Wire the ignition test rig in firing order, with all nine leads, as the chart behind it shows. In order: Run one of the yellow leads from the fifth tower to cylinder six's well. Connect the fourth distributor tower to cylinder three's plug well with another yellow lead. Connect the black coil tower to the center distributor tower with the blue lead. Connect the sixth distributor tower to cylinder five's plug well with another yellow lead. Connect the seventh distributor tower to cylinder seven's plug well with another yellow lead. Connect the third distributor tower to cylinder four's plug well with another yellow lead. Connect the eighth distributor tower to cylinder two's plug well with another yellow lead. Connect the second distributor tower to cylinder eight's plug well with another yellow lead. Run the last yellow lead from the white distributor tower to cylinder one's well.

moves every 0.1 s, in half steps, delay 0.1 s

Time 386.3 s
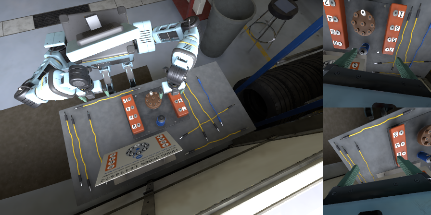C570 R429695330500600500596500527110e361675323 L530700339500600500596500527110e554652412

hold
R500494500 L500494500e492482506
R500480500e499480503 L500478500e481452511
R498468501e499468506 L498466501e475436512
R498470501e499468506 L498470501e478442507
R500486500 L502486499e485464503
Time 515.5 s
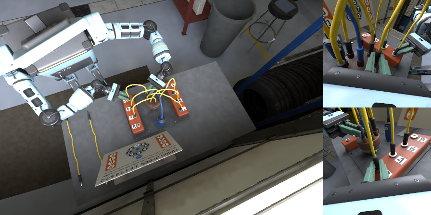C570 R464746352590538479477500403014e363716306 L495734353442537427422500562014e496706464

R499494498499502498515 L498494497500500500514
L498494497500500500510
R500498500500500500500
R500502500 L501502502
R496500501 L502500506500502500500
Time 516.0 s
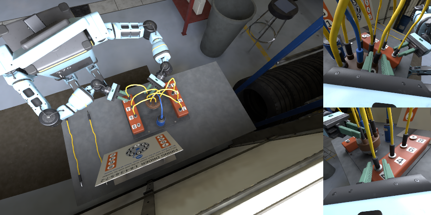C570 R464745351590538478476500403029e363716306 L494734353442537427422500562024e496706464

R468488500500498500500 L509492530502506496500
R442478493501496497500 L507488556508512490500
R443480469501492494500 L463512566520524477500
R458494446504488492500 L411542561531534467505
R472504434504488492500 L385558544534536468500
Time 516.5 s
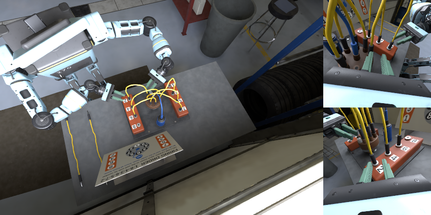C570 R454742347592535483481501402029e350714298 L490735365439552440431502573024e495701470

R478508435504488492500 L380560530534530472500
R481506443504488492500 L383556519533520478500
R480506449506490491500 L386550510534510482500
R478504450506492491500 L379542500536502485500e516530434
R477504448506494491500 L375534491535492488500
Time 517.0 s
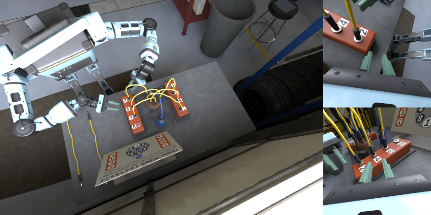C570 R447743331596529494491508401029e330715291 L457750371444579473446490584029e498706460

R477504448504494492500 L376522481532482490500
R475506445505494494500 L376514473530474491500
R472506437505496494500 L378506462530468494500
R469512429505496494500 L383502452531464496500e476532340
R464518423505498494500 L390502442534460494500e458518331
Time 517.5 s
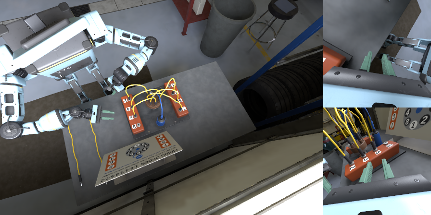C570 R440744316597522500497513401029e314718290 L423755364455588488429473565029e496717424

R455522417505500497500 L398502432539456490500
R449520414505500497500 L410500414541454486500
R444518414505500497500 L423496400544450480500
R447506422507500496500 L443488394541444472500
R454494432510500493500 L460482394536442468500
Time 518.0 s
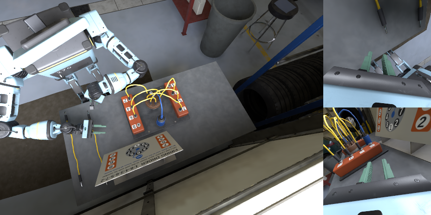C570 R427749293598519502498518402029e296722293 L399754341470595507406469516029e472714380

R460484438514502493500 L475480406531442467500
R465476437519506489500 L483484422526444468500
R471474440521508488500 L491502448518458473500
R478480450522506490500 L498518475509474484500
R489488469514504493500 L502516492503488493500
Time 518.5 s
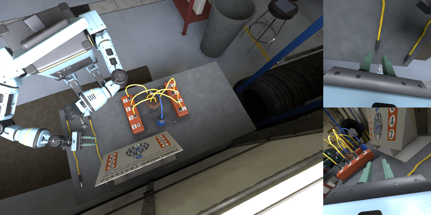C570 R417744276600510500497534406029e289726297 L393752321490597522406498467029e451705364

hold
hold
hold
L499524506
L496548512
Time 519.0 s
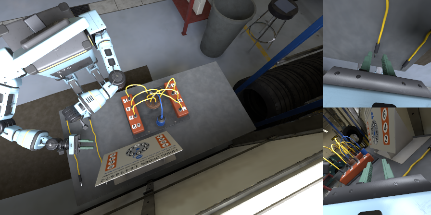C570 R416743273600508500497538407029e289727297 L393754320491597522407500464029e451707364

L496556515
L496552515
L496542512
L498530508500498500472
hold
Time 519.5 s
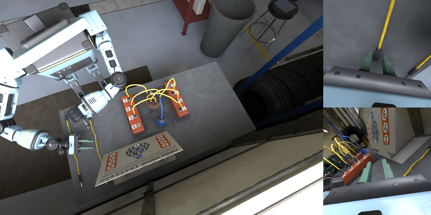C570 R416743274600508500497538407029e289727297 L392767324491597522407500463029e452713366

L500504500
hold
R500500500498498501500
R496502498485490503500 L499496503501502497500
R491504497467478505500 L496490508504502495500
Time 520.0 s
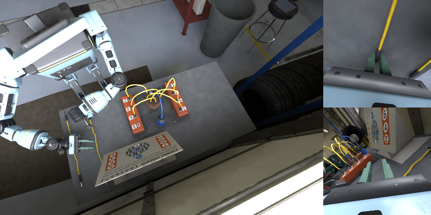C570 R416743274600508501498536407029e289726297 L392768324491597522407500463014e452713366

R488506496455468509500 L492486517507502488500
R488506496446462513500 L490488528508504483500
R489506495444458517500 L489490534507506478500e479470483
R491506497443458519500 L486492536507504478500e479460483
R492506496442460522500 L487490538502502482500e485470488
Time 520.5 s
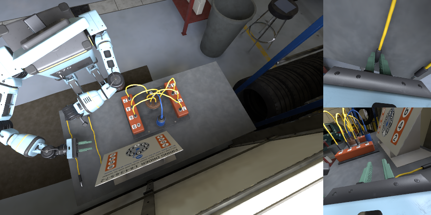C570 R413745272593526526529492405029e295716291 L390765331506596528407516467014e447707362

R494506495444462524500 L487488538498502489500e494484495
R496506493444462524500 L489486537494502495500
R497504495445462525500 L489486537493500497500
R498504494444462528500 L489488537490500500500
R500506490444464528500e545442489 L488490535488500501500
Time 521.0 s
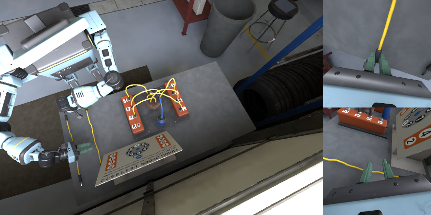C570 R411747271571561534565459437029e305703287 L386762341514596524408522467014e448704362

R503506491443464529500 L489490534488500503500
R503504491443464529500 L491492530486500505500
R505504489444464531500 L491492530487500506500
R505504489445466530500 L490492528487500506500
R508504490445466530500 L492492527486502507500
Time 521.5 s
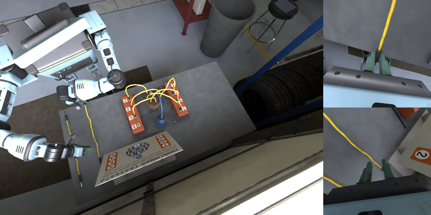C570 R412748268541590511591460488029e318689286 L384759350510599511407514465014e453703364

R509504489445466533500 L492492527486502507500
R511504488446468532500 L492490524487502509500
R511504488450472529500e555464513 L491490523487502509500
R509502492460478523500e545468513 L494494519490502507500
R505500494471484517500 L496498515493500504500
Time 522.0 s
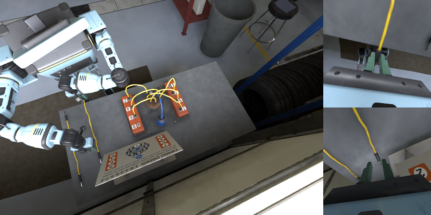C570 R415749265516595473595492529029e332680289 L382757357503600498406502465014e457703366

R502500496484492508500 L497498507497500502500
R502500499
R500500500500500500500
hold
R500506500
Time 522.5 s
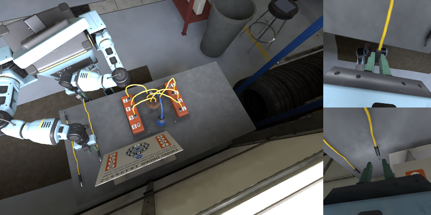C570 R415749264513593464594500534029e334679289 L381757358502600496406500465014e457703366

R504532495
R506558491500498500500
R510568486
R510564483
R509552484
